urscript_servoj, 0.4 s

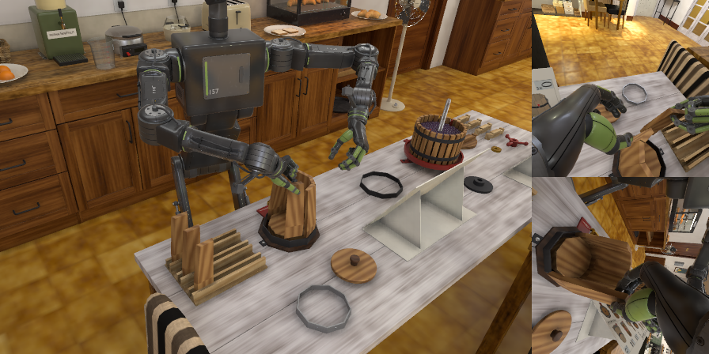R joints 82 16 -90 64 132 -72 -147, 505 64 985, 25 66 -71, -97 22 -14, 8, tips 15 37 125, 21 60 123, 4 59 120, -10 40 66, -21 39 60. L joints 83 77 -92 117 82 -32 67, 476 222 1031, 2 -70 -71, -98 -14 11, 35, tips 15 -22 124, 24 -72 125, 6 -71 125, -10 -40 66, -21 -39 60. Torso joints 466. Base. Camera 1362 -444 1679, -75 36 -55, 41 91 4
servoj([1.4238, 0.2708, -1.5631, 1.1184, 2.3115, -1.2605, -2.5603]) # right
rq_move(234) # right
set_thumb([0.015, 0.037, 0.125]) # right
set_index([0.021, 0.060, 0.123]) # right
set_middle([0.004, 0.059, 0.120]) # right
set_ring([-0.010, 0.040, 0.066]) # right
set_little([-0.021, 0.039, 0.060]) # right
servoj([1.4452, 1.3476, -1.6053, 2.0364, 1.4373, -0.5597, 1.1637]) # left
rq_move(163) # left
set_thumb([0.015, -0.022, 0.124]) # left
set_index([0.024, -0.072, 0.125]) # left
set_middle([0.006, -0.071, 0.125]) # left
set_ring([-0.010, -0.040, 0.066]) # left
set_little([-0.021, -0.039, 0.060]) # left
set_torso([0.466])
set_base([0.000, 0.000, 0.0000])

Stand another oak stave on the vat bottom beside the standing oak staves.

servoj([1.4060, 0.1839, -1.5696, 1.0590, 2.2999, -1.3098, -2.6192]) # right
rq_move(255) # right
set_thumb([0.015, 0.051, 0.120]) # right
set_index([0.021, 0.054, 0.120]) # right
set_middle([0.005, 0.054, 0.118]) # right
set_ring([-0.010, 0.040, 0.067]) # right
set_little([-0.021, 0.039, 0.059]) # right
servoj([1.4449, 1.3468, -1.6056, 2.0379, 1.4335, -0.5594, 1.1673]) # left
rq_move(164) # left
set_thumb([0.015, -0.021, 0.124]) # left
set_index([0.024, -0.071, 0.125]) # left
set_middle([0.006, -0.071, 0.126]) # left
set_ring([-0.010, -0.040, 0.067]) # left
set_base([0.000, 0.000, -0.0001])
